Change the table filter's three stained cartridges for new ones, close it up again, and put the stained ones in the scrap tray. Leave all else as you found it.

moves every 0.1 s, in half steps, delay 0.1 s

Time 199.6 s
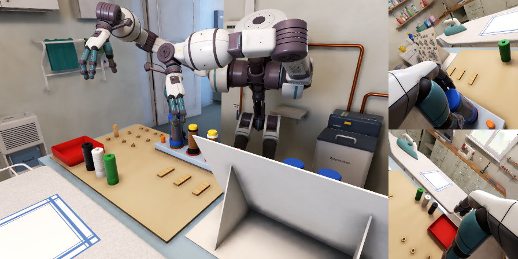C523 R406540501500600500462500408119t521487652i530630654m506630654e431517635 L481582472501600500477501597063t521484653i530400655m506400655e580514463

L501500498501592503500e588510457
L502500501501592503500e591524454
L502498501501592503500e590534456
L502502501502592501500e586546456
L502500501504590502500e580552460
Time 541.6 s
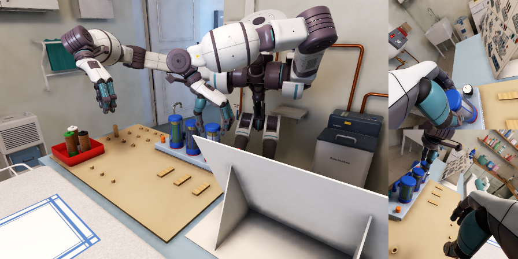C523 R419564462500600500563500422055t521521653i530596655m506595655e421535586 L515582443500600500404500528051t522478653i530407655m506408654e598506459

L499502502500522500500t501477496i500516497m500507498
L500502500500530500500t501473494i500519496m500509498
L500500500500540500500
L500500500500548500500t501472494i499520496m501510498
L500500500500554500500e536486496
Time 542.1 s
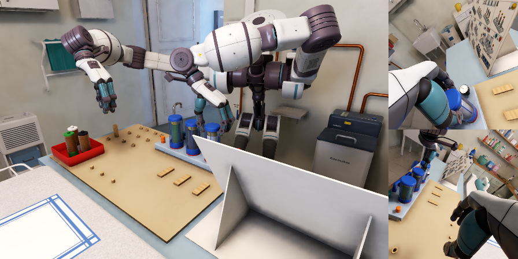C523 R419564462500600500563500422055t521521653i530596655m506595655e421535586 L515582443500600500413500550047t522476653i531408654m505409654e601505459

L502500501500558500500e545484495
L502500501499560502500e551490493
L502500501499562502500e557496489
L502500501500562500500e559498488
L503500499502560501500e564514482
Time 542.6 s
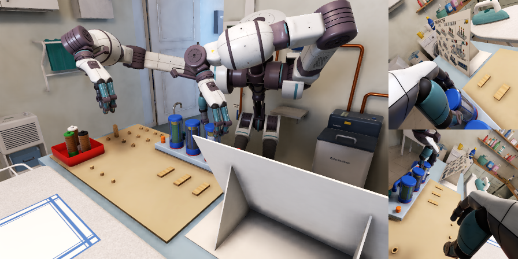C523 R419565462500600500563500422055t521521653i530596655m506595655e421535586 L515582443500600500452501588047t521476653i530409655m506409654e613502457

L501500498501560503500e570542469
L501500498501562503500e572544469
L501500498501562503500e572556469
L503502499499560502500t503471493e571562471
L502500496501560503500e569550479
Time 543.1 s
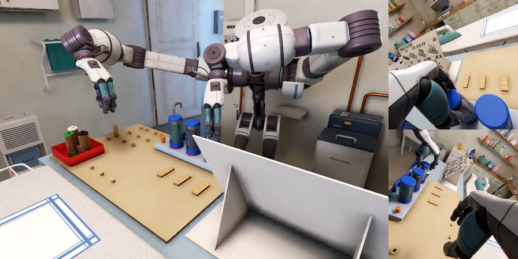C523 R419564462500600500563499422055t521521653i530596655m506595655e421535586 L515582443501600500509500600047t521477653i530409655m506409654e630511450

L501500498502562501500e566536487
L501500498501562503500e562534492
L502500496501560503500e560536493
L502500496501560503500e552536494
L502500496502562501500e548536494
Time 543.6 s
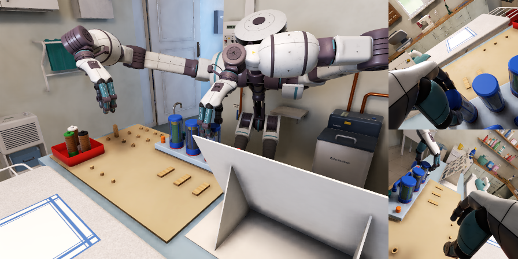C523 R419565462500600500563500422055t521521653i530596655m506595655e421535586 L515582443501600499562500579047t522477653i530409655m506410654e646522446

L502500496502562501500e540540493
L500500496502560501500e529540493
L500500496504558502500e518540493
L500500496504554502500e512540492
L500500496502548501500e503534493
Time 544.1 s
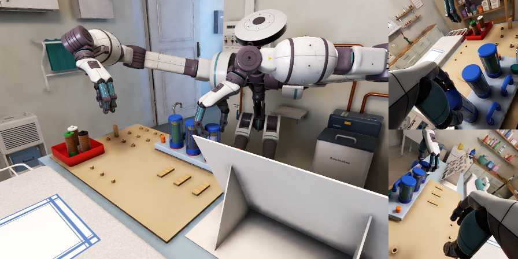C523 R419564462500600500563500422055t521521653i530596655m506595655e421535586 L515582443501600499595500532047t523477653i530409655m506410654e655531445

L499500497502540501500e499530493
L499500497502530501500
L499500497502522501500
L499500497502514501500
hold
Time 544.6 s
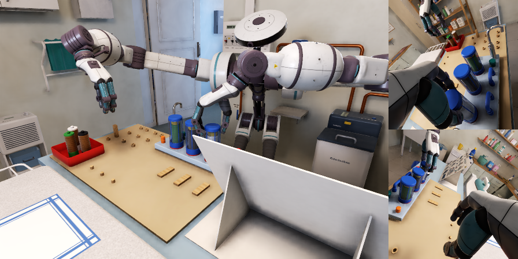C523 R419564462500600500563500422055t521521653i530596655m506595655e421535586 L515582443500600499600500498047t523477653i530409655m506410654e654539443

hold
Lt500474494i499517496m500507498
Lt500488498i500508499m500503499
Lt500501500i500499500m501500500
Lm500499500
Lm500499500
L501500498t499500500i500499500m500499500
Lt500501500i500498500m500498500
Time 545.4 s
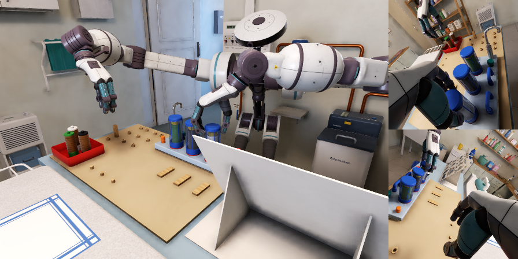C523 R419564462500600500563500422055t521521653i530596655m506595655e421535586 L515582443500600500600500496051t524479654i530407655m506408655e654539443

Lt499505500i500494500m500494500
Lt498507500i499492500m500492500
Lt498504500i499495500
hold
Lt499499500i500501500
hold
L500500500500490500500
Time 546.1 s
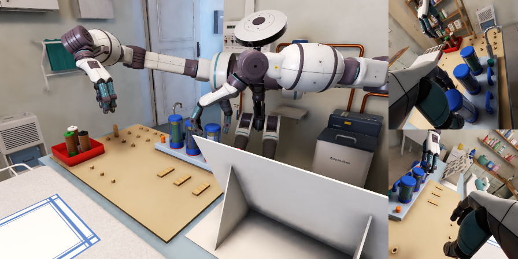C523 R419564462500600500563500422055t521521653i530596655m506595655e421535586 L515582443499600500600501496065t521485654i530400655m506400655e654539443

L500500500500476500500
L500498500500460500500e507462509
L499500502500446500500
L499498502498434499500e494460508
L499502502498428499500e479496498
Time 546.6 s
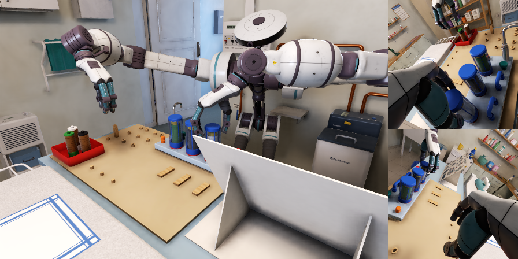C523 R419564462500600500563500422055t521521653i530596655m506595655e421535586 L515582442500600501597500524064t521484654i530400655m506400655e655533444

L499502502498422499500e465516490
L500504500498416499500e448496493
L498498499498412499500e432464502
L499500502499410497500e418460504
L497498501499410497500e409454509
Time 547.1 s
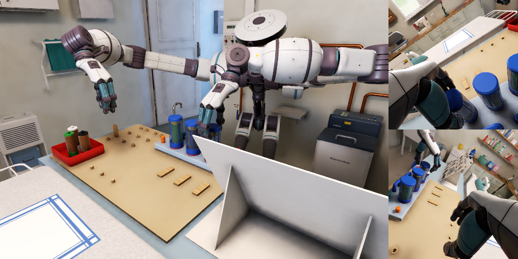C523 R419565462500600500563500422055t521521653i530596655m506595655e421535586 L516583443499600501554499584064t521484654i530400655m506400655e645530444

L498500499497408497500e402446517
L500500500498408495500e399456518
L499498502500410496500e400452525
L497500501500410496500e404436538
L499500502500410496500e405428549
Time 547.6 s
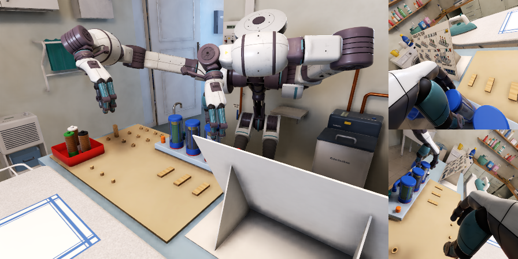C523 R419564462500600500563500422055t521521653i530596655m506595655e421535586 L515582443498600501471499596064t521484654i530400655m506400655e621518448

L500498500499410497500e416456540
L498498499499408497500e422472535
L498500499502418496500e434474533
L500498500502442496500e453472530
L502498501501466498500e471476522
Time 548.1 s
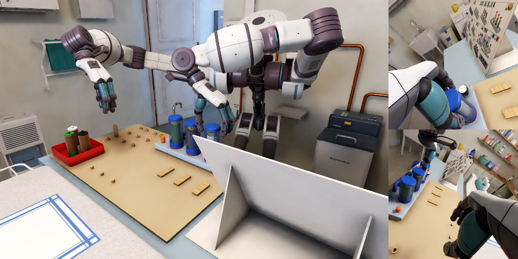C523 R419564462500600500563500422055t521521653i530596655m506595655e421535586 L515582442499600500410499543064t521484654i530400655m506400655e601506458

L499498502501484498500
L500498500
hold
Lt500497500i500503500m500503500
Lt500495500i500505500m500505500
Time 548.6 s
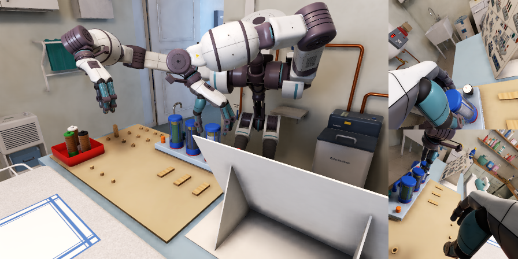C523 R419564462500600500563500422055t521521653i530596655m506595655e421535586 L515582443500600500404500528064t521484654i530400655m506400655e597503461

Li500505500m500505500
Lt500496500i500505500m500505500
Lt500496500i500506500m500505500
Lt500496500i500502500m500505500
L500500500500504500500t500501500i500500499m500505500
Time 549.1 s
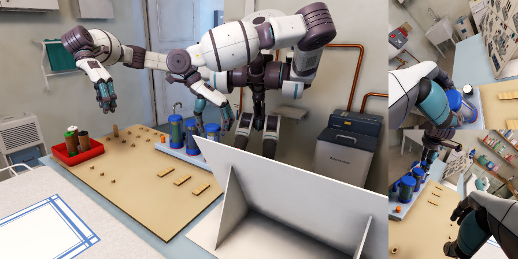C523 R419564462500600500563500422055t521521653i530596655m506595655e421535586 L515582443500600500404500528052t521479654i530407655m506407655e597503461

L500500500500510500500t501492499i500506499m500502499
L500502500500518500500t501481496i500514497m500505498
L500500500499526502500t502471493i500520496m500508497
L500500500499536502500t501472493
L502500501500544500500t501471494i499520496m500510498e526486500
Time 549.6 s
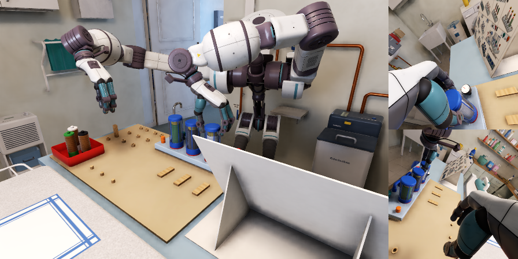C523 R419564462500600500563500422055t521521653i530596655m506595655e421535586 L515582443500600500408500540047t522477653i530409654m506409654e599503460

L500500500500552500500e532484501
L499500502500558500500t502471493e541488496
L502500501499560502500e550490491
L502502501499560502500e554494490
L502500501499560502500e557500487
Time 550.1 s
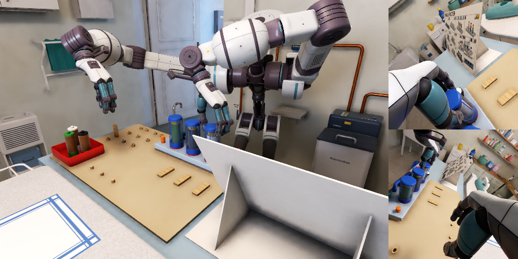C523 R419564462500600500563500422055t521521653i530596655m506595655e421535586 L515582443500600500439500579047t522476653i530409655m505410655e608499460

L500500500502562501500e567530470
L501500498502562501500e572554459
L503500499501560503500t500472493m501509497e574564458
L503500499501560503500
L501500498501562503500
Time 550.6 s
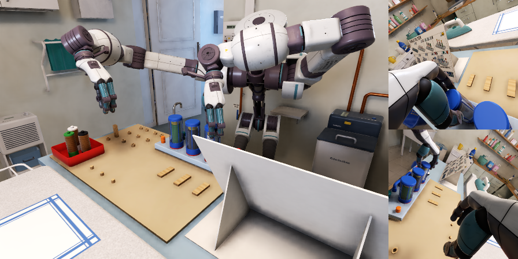C523 R419564462500600500563500422055t521521653i530596655m506595655e421535586 L515582443501600500492500600047t522476653i530409655m505410655e625508452

L501500498501562503500
L501500498502560501500e567528489
L501500498502560501500e564526492
L501500498502562501500e562532492
L502500496501562503500e558538492
